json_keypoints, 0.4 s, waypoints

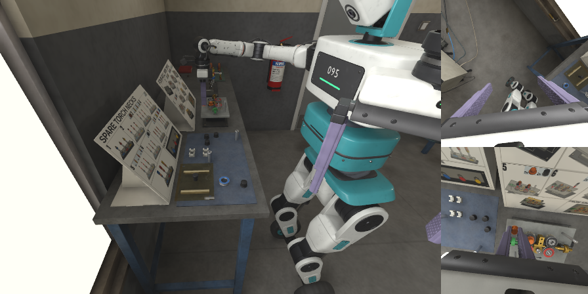R 491 -424 137, 0 1 -100, -8 -100 -1, 17. L 306 378 323, 0 0 -100, 76 -65 0, 128. Base. Camera 532 523 542, -11 -80 -59, -99 13 1
{"right": {"points": [490.8, -425.0, 256.7, 492.5, -406.0, 136.8, 489.7, -442.7, 136.6]}, "left": {"points": [306.2, 377.6, 442.6, 362.5, 329.5, 322.7, 250.3, 425.9, 322.6]}, "base": [0.0, 0.0, 0.000]}

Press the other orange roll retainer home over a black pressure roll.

{"right": {"points": [460.0, -511.1, 259.5, 460.9, -500.8, 139.5, 459.3, -520.7, 139.5]}, "left": {"points": [306.1, 377.3, 442.7, 362.4, 329.3, 322.7, 250.3, 426.0, 322.7]}}
